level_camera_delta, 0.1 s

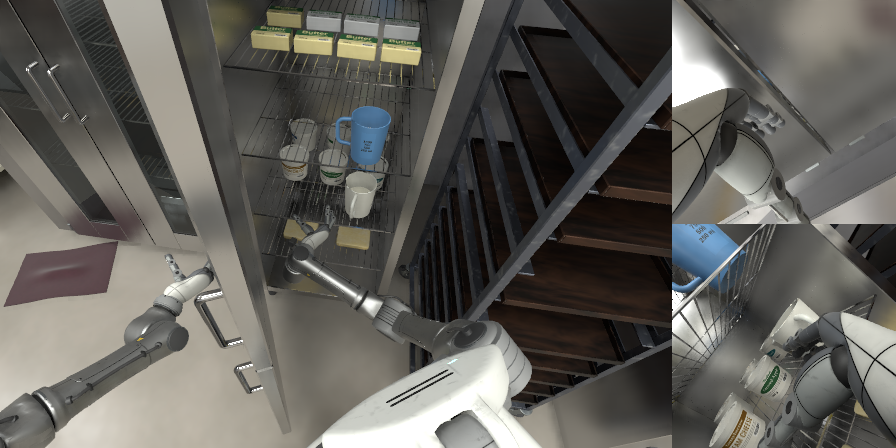R -41 912 813, -30 0 95, 95 0 30, 104, tips 9 -10 133, 25 112 135, 6 113 135, -11 113 131. L -345 774 527, -33 0 94, -94 0 -33, 104, tips 9 10 133, 25 -112 135, 6 -113 135, -11 -113 131. Camera 1744, 4 77 64, 100 -5 0

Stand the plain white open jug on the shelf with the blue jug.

R500520500t500500500i500500500m500500500r500500500 L500520500500500500500t500500500m500500500r500500500
